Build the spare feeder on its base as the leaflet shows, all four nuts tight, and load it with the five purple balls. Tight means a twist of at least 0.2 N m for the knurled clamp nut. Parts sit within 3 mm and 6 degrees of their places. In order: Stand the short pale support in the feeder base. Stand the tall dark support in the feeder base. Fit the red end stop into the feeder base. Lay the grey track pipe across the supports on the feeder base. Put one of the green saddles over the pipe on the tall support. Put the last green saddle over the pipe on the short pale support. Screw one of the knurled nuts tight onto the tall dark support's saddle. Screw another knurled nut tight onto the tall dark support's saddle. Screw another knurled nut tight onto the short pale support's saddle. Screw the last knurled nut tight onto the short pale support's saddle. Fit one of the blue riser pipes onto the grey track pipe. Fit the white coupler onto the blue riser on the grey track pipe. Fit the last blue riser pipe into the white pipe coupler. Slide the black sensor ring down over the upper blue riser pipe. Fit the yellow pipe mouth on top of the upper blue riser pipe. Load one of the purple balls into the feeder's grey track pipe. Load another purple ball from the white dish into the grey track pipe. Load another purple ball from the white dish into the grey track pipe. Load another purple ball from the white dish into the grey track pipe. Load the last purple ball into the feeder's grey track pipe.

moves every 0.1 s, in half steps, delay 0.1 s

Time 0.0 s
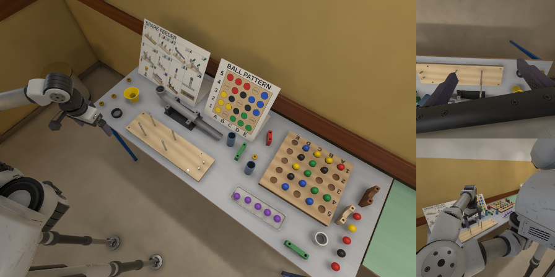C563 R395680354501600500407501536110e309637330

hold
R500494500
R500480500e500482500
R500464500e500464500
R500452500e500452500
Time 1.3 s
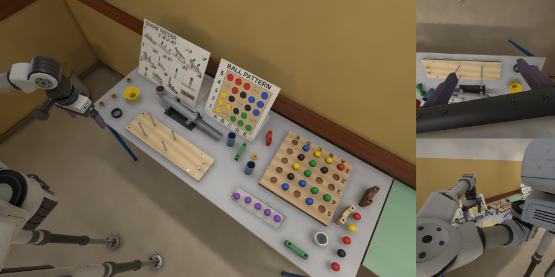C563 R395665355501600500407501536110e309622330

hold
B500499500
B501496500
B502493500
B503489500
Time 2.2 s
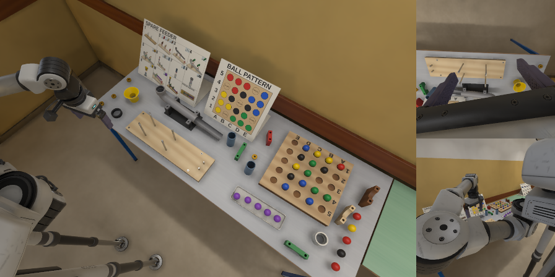C563 R404665353501600500407501536110e318622329

B506473499
B507471499
B507468500
B508465500
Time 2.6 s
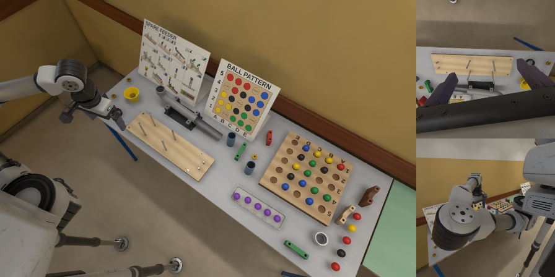C563 R416665352501600500407501536110e330622327

B509463500
B510461499
B510459499
B510458500
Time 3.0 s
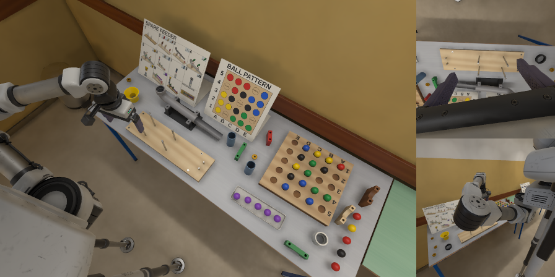C563 R431665350501600500407501536110e342622326

B510456500
B510455500
B510454499
B511454499
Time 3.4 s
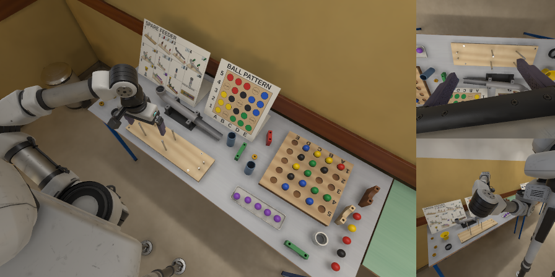C563 R450665347501600500407501536110e361622323

B511453500
B511453500
B511454500
B511454499
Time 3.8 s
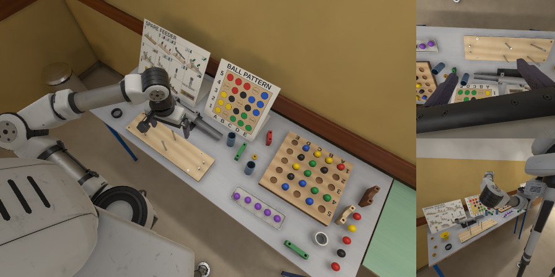C563 R473665344501600500407501537110e386622320

B511455499
B511456499
B510457500
B509458500
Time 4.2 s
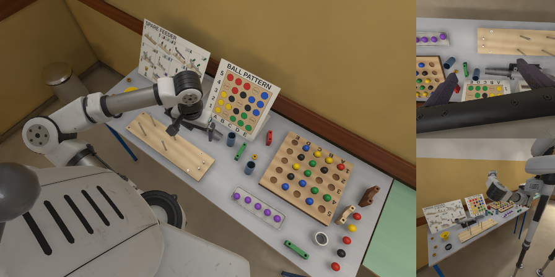C563 R492665341501600500407501537110e405622317

B509460500
B509462500
B509465500
B508467499
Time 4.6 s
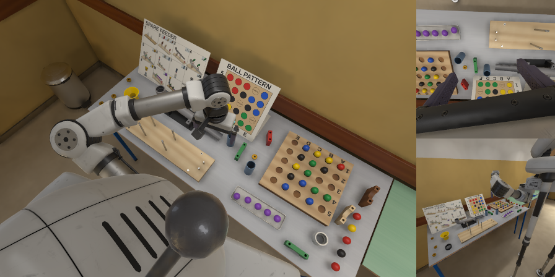C563 R508665339501600500407501537110e422622315

B507469499
B506472500
B506475500
B505478500
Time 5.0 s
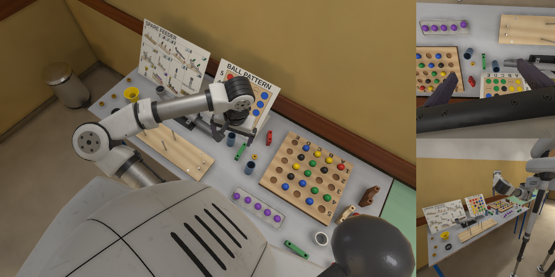C563 R521665337501600500407501537110e434622313

B505481500
B504485500
B503488500
B502492500
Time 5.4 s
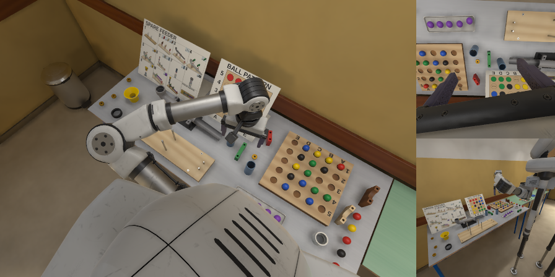C563 R528665336501600500407501537110e441622312

B501495500
hold
hold
hold
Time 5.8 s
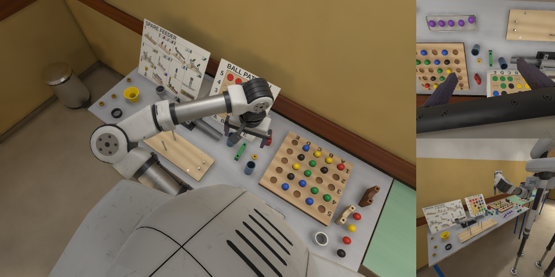C563 R529665335501600500407501537110e442622312

R514510493500496500500
R534520484500490500500
R562536473500480500500e541494545
R582548465500474500500e560500566
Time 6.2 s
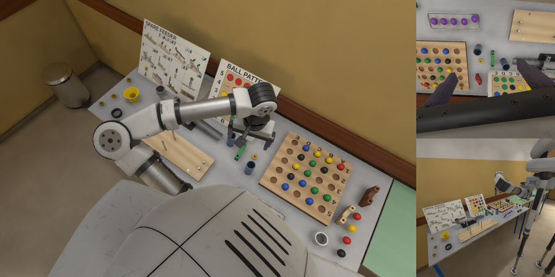C563 R535669333500600500404501530110e447621316

R596558458500470500500e580516585
R600560456501468498500e592520586
R604562454501466498500e608528586
R604560454500466500500e618512574
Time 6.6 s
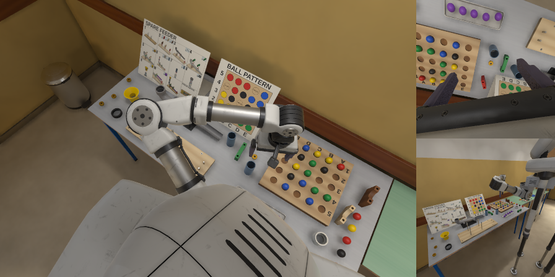C563 R553680325500600500401500510110e460623330

R604562454498468499500
R602560453500468497500e628514550
R602560453501468498500e633536547
R604562454501466498500e636532534
